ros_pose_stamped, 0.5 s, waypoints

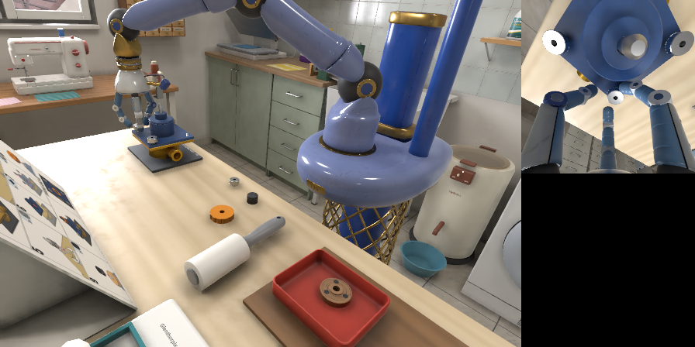R 493 -409 88, 0 0 -100, 97 25 0, 38, tips 0 -26 147, 27 12 147, -22 13 146. Base. Camera 801 448 410, -60 -64 -48, -75 65 6
pose: {position: {x: 0.4929, y: -0.4091, z: 0.0876}, orientation: {x: -0.614, y: -0.789, z: -0.001, w: 0.003}}
gripper: {position: 0.0378}
thumb: {thumb_x: 0.0000, thumb_y: -0.0263, thumb_z: 0.1470}
index: {index_x: 0.0267, index_y: 0.0116, index_z: 0.1471}
middle: {middle_x: -0.0219, middle_y: 0.0127, middle_z: 0.1464}
base: {forward: 0.0000, left: 0.0000, turn_left: 0.000}

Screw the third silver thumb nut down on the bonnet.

pose: {position: {x: 0.5039, y: -0.4156, z: 0.0871}, orientation: {x: -0.619, y: -0.785, z: 0.000, w: 0.002}}
gripper: {position: 0.0339}
thumb: {thumb_x: 0.0000, thumb_y: -0.0262, thumb_z: 0.1470}
index: {index_x: 0.0166, index_y: 0.0141, index_z: 0.1451}
middle: {middle_x: -0.0219, middle_y: 0.0130, middle_z: 0.1467}
base: {forward: 0.0001, left: -0.0008, turn_left: 0.000}
